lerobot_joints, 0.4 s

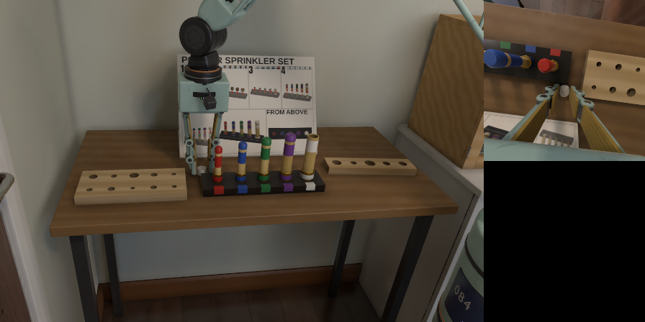R joints 33 40 102 0 38 57, 683 -421 837, 0 0 -100, 100 0 0, 29. Torso joints 20. Base. Camera 766 509 1368, -18 -86 -48, -98 17 6
{"j1.pos": 32.8, "j2.pos": 40.0, "j3.pos": 101.8, "j4.pos": 0.1, "j5.pos": 38.4, "j6.pos": 57.0, "grip.pos": 17, "t1.pos": 20.2, "forward.pos": 0.0, "left.pos": 0.0, "turn_left.pos": 0.0}

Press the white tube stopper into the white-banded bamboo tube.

{"j1.pos": 32.9, "j2.pos": 36.2, "j3.pos": 100.2, "j4.pos": 0.1, "j5.pos": 43.8, "j6.pos": 56.9, "grip.pos": 0, "t1.pos": 20.2, "forward.pos": -0.2, "left.pos": 0.0, "turn_left.pos": 0.0}
